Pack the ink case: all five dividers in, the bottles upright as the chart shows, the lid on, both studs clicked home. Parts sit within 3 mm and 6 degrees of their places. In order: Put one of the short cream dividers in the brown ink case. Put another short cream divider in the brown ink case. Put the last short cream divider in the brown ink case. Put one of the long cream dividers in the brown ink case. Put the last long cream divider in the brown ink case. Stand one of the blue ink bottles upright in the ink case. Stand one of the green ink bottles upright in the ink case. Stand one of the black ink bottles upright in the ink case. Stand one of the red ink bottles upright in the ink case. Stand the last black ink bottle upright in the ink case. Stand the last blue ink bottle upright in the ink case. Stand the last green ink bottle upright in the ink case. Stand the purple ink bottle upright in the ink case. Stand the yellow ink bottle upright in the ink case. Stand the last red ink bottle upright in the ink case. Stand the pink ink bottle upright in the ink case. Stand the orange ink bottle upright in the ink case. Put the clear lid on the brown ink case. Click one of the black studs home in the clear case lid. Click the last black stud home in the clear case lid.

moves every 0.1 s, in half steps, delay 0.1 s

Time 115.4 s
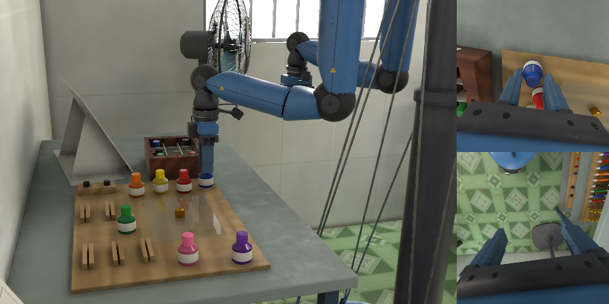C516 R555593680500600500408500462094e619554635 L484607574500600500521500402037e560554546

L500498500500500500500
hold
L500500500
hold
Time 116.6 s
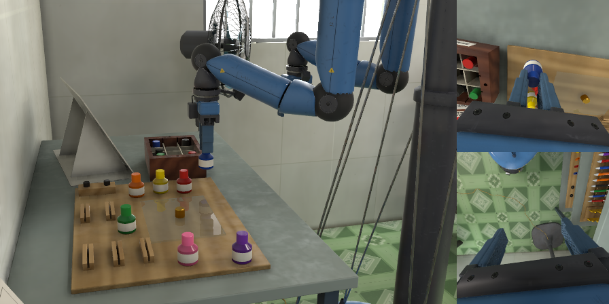C516 R555593680500600500408500462094e619554635 L484592573500600500521500402020e557554546

hold
hold
hold
L493490517
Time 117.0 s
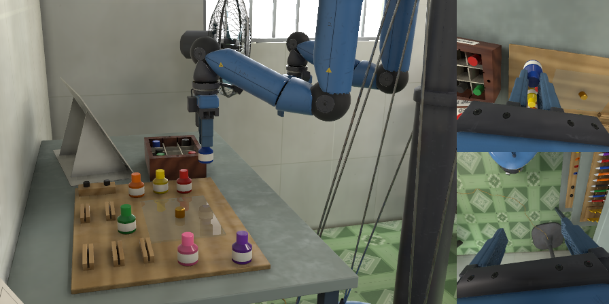C516 R555593680500600500408500462094e619554635 L484590573500600500521500402020e557554547

L484484540
L475490566
L470498587
L468498597
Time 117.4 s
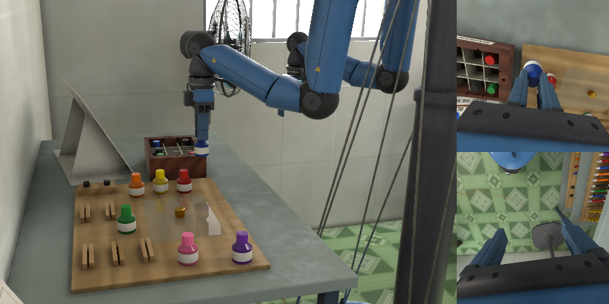C516 R555593680500600500408500462094e619554635 L479589587500600500521500402020e548553552

L469494598
L476494593
L480496587
L482502573
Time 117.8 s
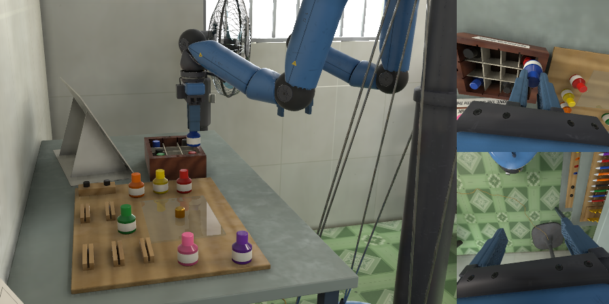C516 R555593680500600500408500462094e619554635 L473588607500600500521499402020e536550562

L484506557
L490512535
L496516517
L501512506
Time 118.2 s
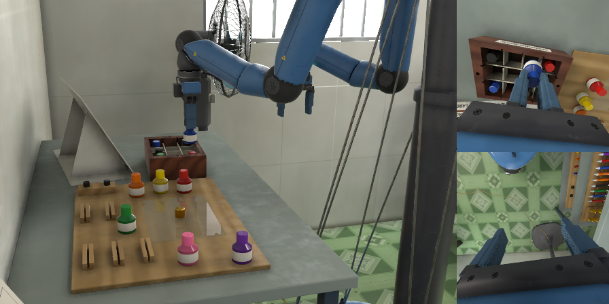C516 R555594680500600500408500462094e619554635 L471591616500600500521500402020e533548567

hold
hold
L500498500
hold
L498504499
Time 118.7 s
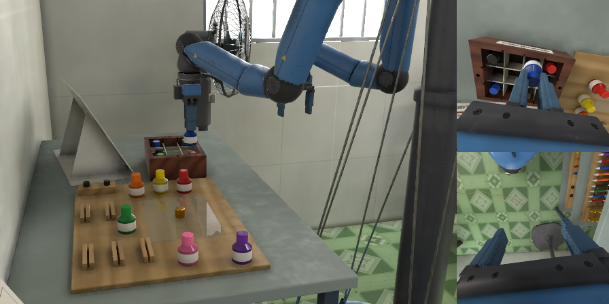C516 R555593680500600500408500462094e619554635 L471591616500600500521500402020e533548567

L498510499
L500518497
L500528497
L501536498
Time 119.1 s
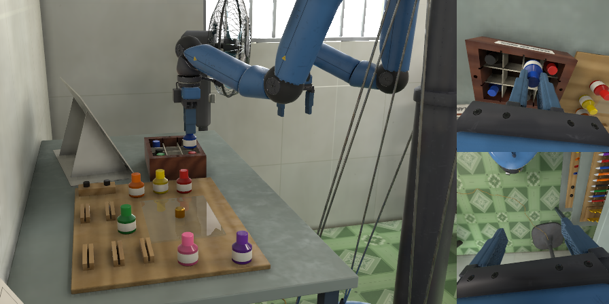C516 R555593680500600500408500462094e619554635 L471595616500600500521500402020e533548566

L502538501
L499540502
L500538500
L500532500
